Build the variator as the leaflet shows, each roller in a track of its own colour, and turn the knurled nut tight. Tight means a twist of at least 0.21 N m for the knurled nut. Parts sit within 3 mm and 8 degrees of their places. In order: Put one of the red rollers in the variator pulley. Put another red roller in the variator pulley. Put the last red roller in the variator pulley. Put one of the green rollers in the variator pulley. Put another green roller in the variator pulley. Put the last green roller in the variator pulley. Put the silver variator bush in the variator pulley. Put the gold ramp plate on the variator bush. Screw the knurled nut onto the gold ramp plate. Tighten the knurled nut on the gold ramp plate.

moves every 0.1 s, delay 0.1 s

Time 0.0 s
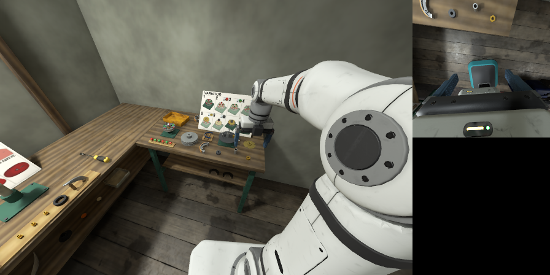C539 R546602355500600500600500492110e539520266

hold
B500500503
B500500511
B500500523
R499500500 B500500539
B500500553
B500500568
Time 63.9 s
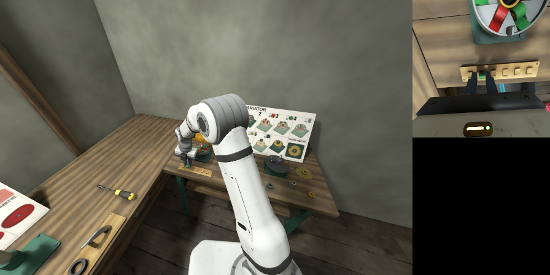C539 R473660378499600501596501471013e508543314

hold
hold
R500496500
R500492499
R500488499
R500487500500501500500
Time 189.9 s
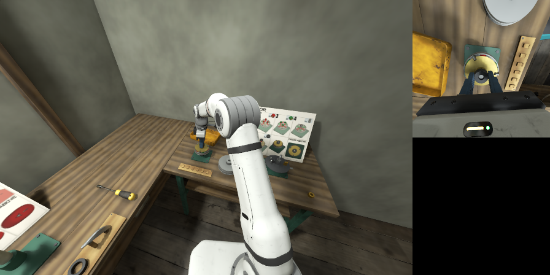C539 R493645405499600500476500403031e518547324

R500500500499539500500
R500500500499539500500
R500500500499531500500
R500499499499516500500
hold
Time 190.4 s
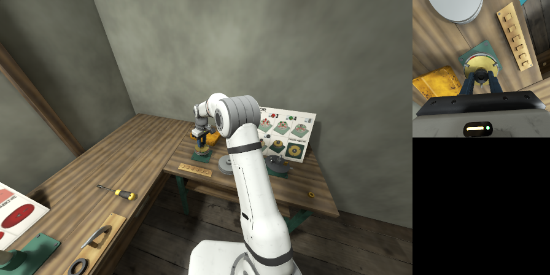C539 R493646405499600500429499430031e518547324

hold
R500499500500500500517
hold
hold
hold
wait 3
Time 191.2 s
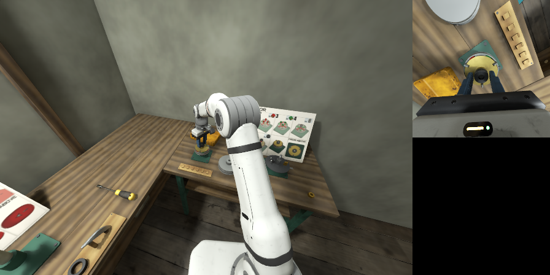C539 R493645405499600500428499430046e518547324

hold
hold
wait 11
R500500499500493500500
R500500499500481500500
R500500500500471500500
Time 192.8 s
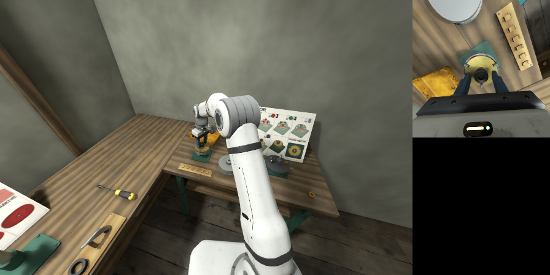C539 R493645405499600500437499422048e518547324

R500500500500468500500
R500500500501468501500
R500500499501468501500
R501499500500467500500
R500500500500467500500
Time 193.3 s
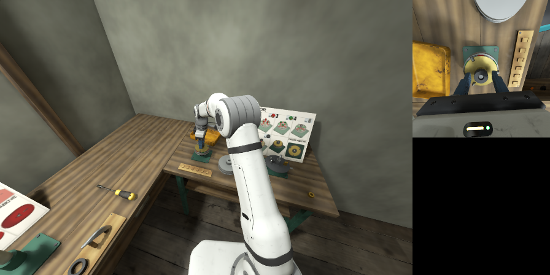C539 R493645405499600500490500400048e518547324

R500500500500468500500
R500500500500468500500
R500499500500468500500
R500500500500468500500
R500499500501468501500
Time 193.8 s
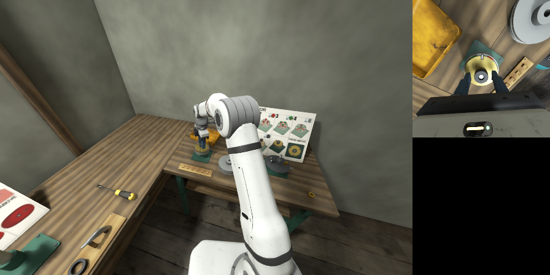C539 R493645404499600499546500411048e518547324

R500500500501467501500
R500500500500468500500
R500500500500468500500
R500500500500468500500
R500499500500468500500
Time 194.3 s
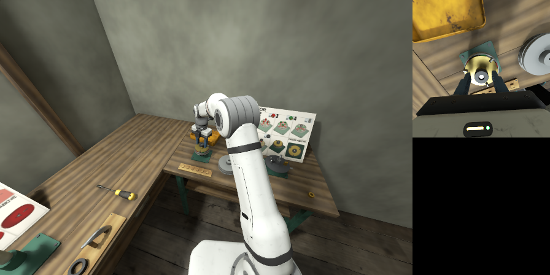C539 R493646404498600499587501451048e518547324

R500499500500468500500
R500500500501467500500
R501500499501467501500
R500500499500468501500
R500500500500468500500
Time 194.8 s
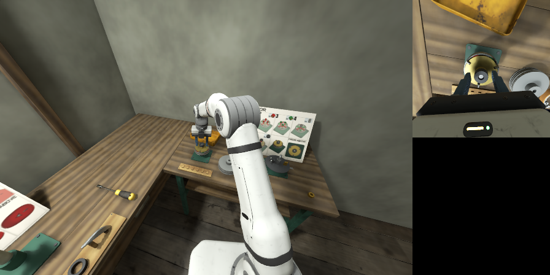C539 R493645404498600499600502507048e518547324

R500500500500468500500
R500499500500468500500
R501499500500468500500
R500500500501467500500
R500500500501474500500
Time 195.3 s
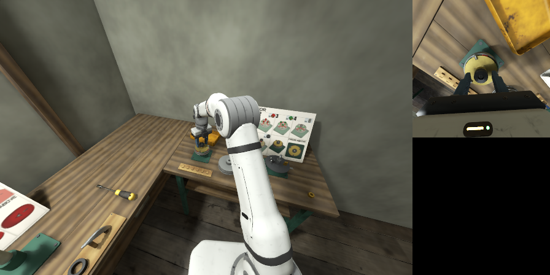C539 R494645404499600499579502561048e518547324

R500500500500487500500
hold
hold
hold
R499499500
hold
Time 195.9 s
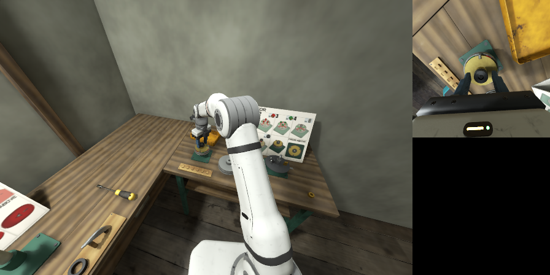C539 R494645404499600498572502570048e518548325

hold
hold
R500500500500500500495
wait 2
R500500499500500500495
hold
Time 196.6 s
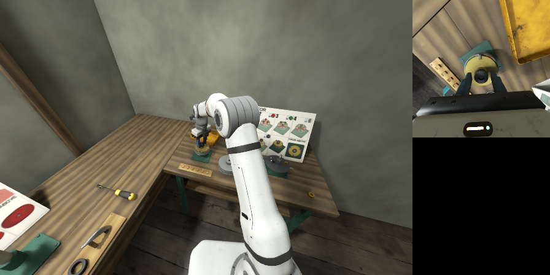C539 R493645404499600498572502570039e518548325

R500500500500500500495
hold
R500500500500500500495
hold
hold
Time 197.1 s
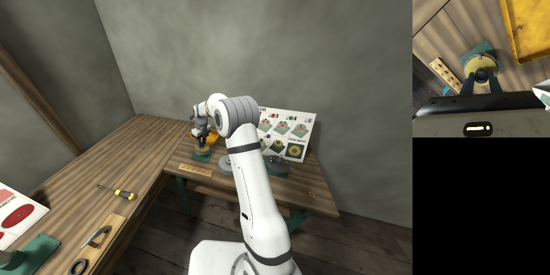C539 R493646404499600498572502570031e518548325

R500499500500500500495
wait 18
R500499500500509500500
R500500500500525500500
R501500500500537500500
R501500500500541500500
R501500500500542500500
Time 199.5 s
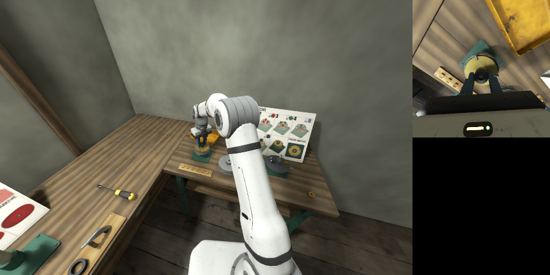C539 R493646404499600499592502539031e518548325

R501500500499542500500
R500500499499542499500
R500500499499541499500
R500500499500541500500
R500499499500542500500
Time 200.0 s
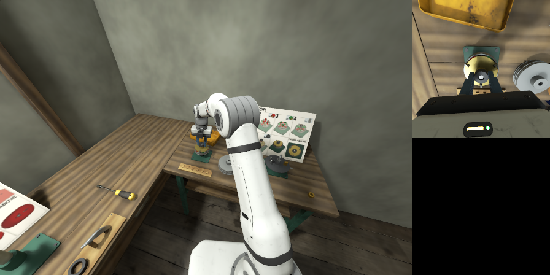C539 R493646404498600499594501466031e518547324

R500499499499542500500
R500499500499542500500
R500499500499542499500
R500499500499542499500
R500499500500542499500
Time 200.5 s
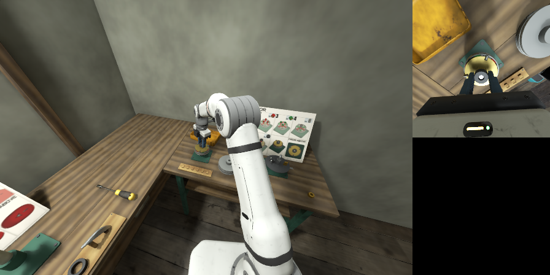C539 R493646405499600500545500411031e518547324

R500500500500542500500
R500500500500541500500
R500500500499541500500
R500500500499542500500
R500500500499542500500
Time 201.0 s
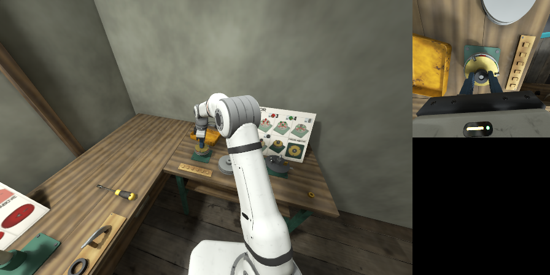C539 R493646405499600500473500404031e518547324

R500499499499542500500
R500499499499533500500
R500499500499517500500
hold
hold
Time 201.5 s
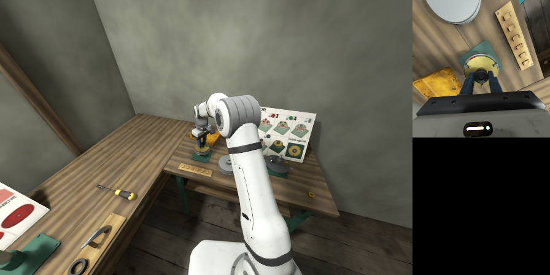C539 R493646405499600500428499430031e518547324

R500500500500500500517
hold
hold
hold
hold
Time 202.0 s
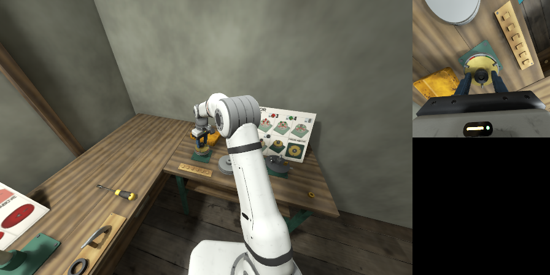C539 R493646405499600500428499430048e518547324

hold
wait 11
R500499500500493500500
R500499500500481500500
R500500500500471500500
R500500500500468500500
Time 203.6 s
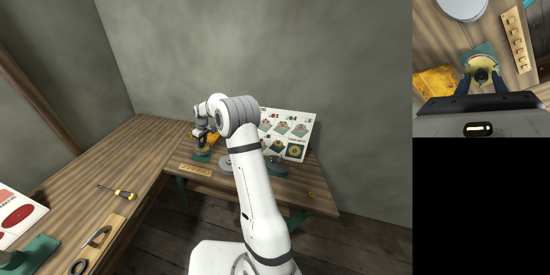C539 R493646405499600500446499416048e518547324

R500500500501468501500
R500500500501468501500
R500500499500467500500
R499500500500467500500
R499499500500468500500
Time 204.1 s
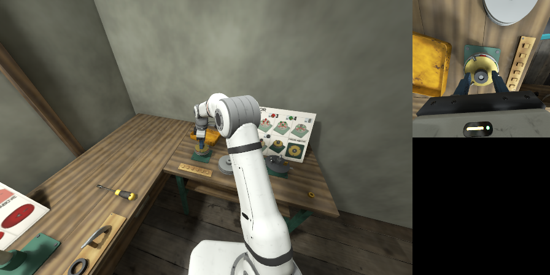C539 R493646405499600500502500400048e518547324

R500499500500468500500
R500500499500468500500
R500500500500468501500
R500500500501468501500
R500500500501468500500
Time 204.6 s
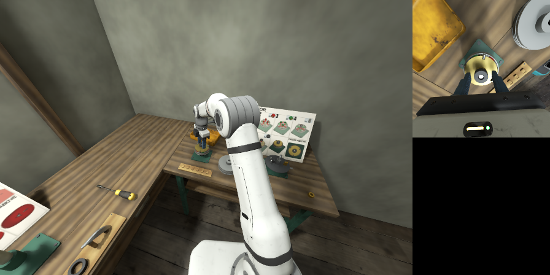C539 R493646404498600500556501417048e518547324

R500500499500467500500
R500499500500467500500
R501500500500468500500
R500499500500468500500
R500500500500468500500
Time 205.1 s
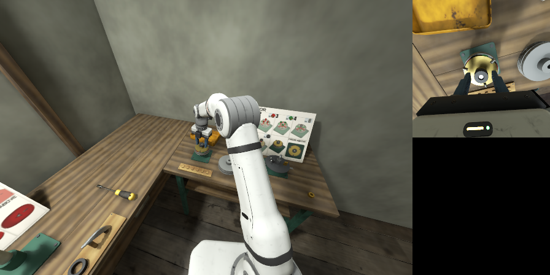C539 R493646404499600499592501462048e518548325

R500500500501468500500
R500500500501468501500
R500499500500468501500
R500500500500468500500
R500500500500467500500
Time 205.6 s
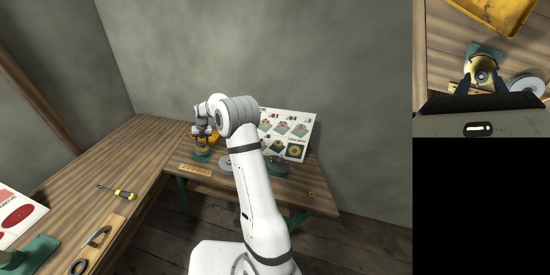C539 R493646404498600499598502519048e518548324

R500500500500467500500
R501499500500468500500
R500500500501468500500
R500500500501475500500
R500500500500487500500
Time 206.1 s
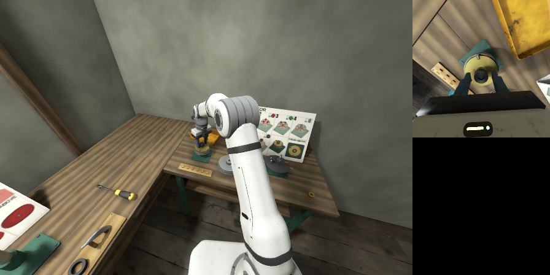C539 R493646404499600499574501567048e518548325

hold
hold
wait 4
R500499499500500500495
hold
R500500500
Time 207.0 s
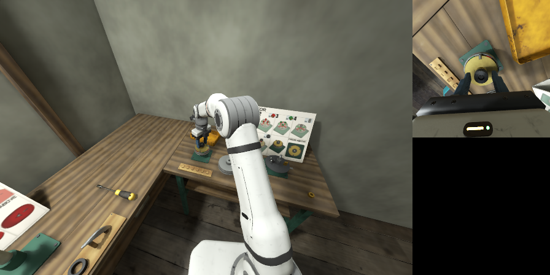C539 R494646404499600498572502570043e518548324

R500500500500500500495
hold
R500499500500500500495
R500500500
R500500500500500500495
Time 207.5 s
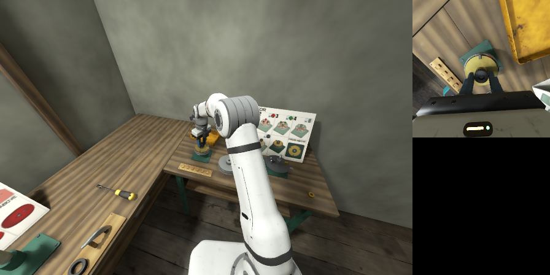C539 R493646404499600498572502570033e518548325

hold
R500500500500500500495
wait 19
R500500500500509500500
R500500500500525500500
R500500500500537500500
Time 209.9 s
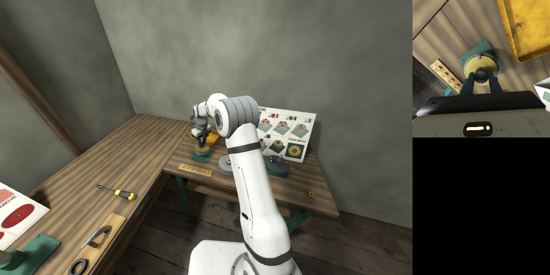C539 R493646404499600499582502558031e518548325

R500500500500541500500
R500500500500542500500
R500500500499542500500
R500500500499536500500
R500500500500526500500
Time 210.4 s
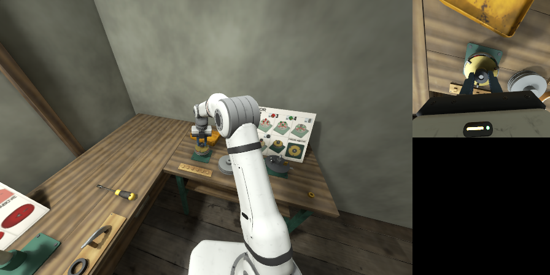C539 R493646404498600499600501491032e518548325

R500500499500518500500
R500500499500515500500
R500500500500514500500
R500500500500514500500
R500500500500514500500
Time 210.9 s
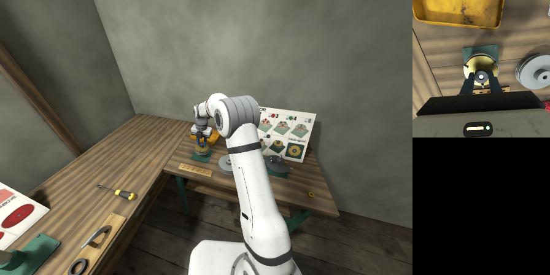C539 R493646404499600500593501463031e518547324

R500500500499514500500
R500500499499514500500
R500500500501495500500
hold
hold
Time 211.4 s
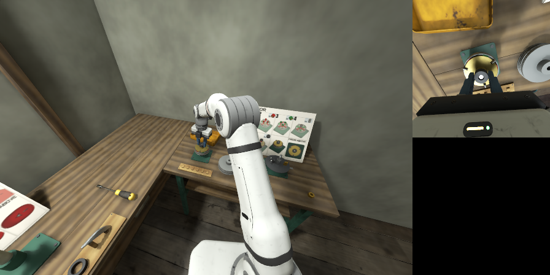C539 R493646404499600500591501458031e518547324

hold
hold
R500500500500500500517
hold
hold
hold
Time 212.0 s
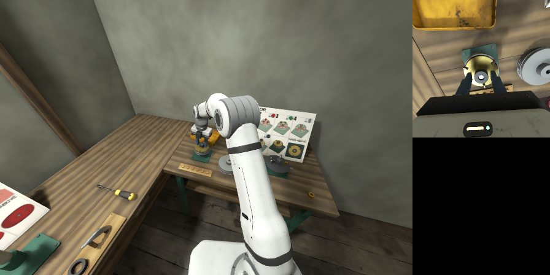C539 R493646404499600500591501458048e518547324

hold
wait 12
R500499500500493500500
R500499500500481500500
R500500500500471500500
R500500499500468500500
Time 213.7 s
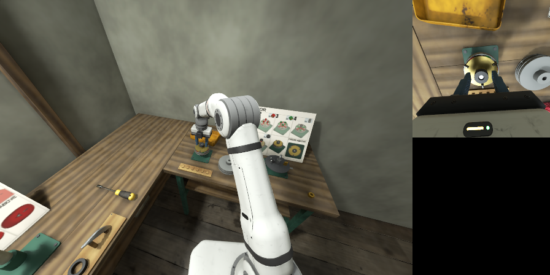C539 R493646404499600500598501481048e518547324

R500500499501468500500
R500499500501468501500
R500500500500474500500
R500500500500487500500
hold
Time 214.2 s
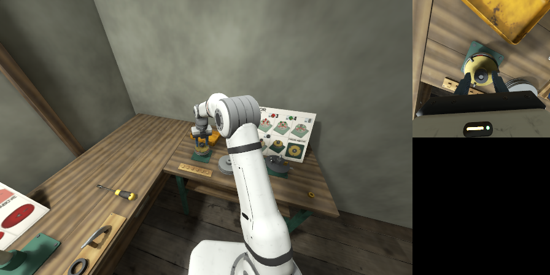C539 R493646404498600500596502527048e518547324

R500499499500500500500
hold
R500500500
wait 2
R500500500500500500460
R500500500500500500460
R500500500500500500460
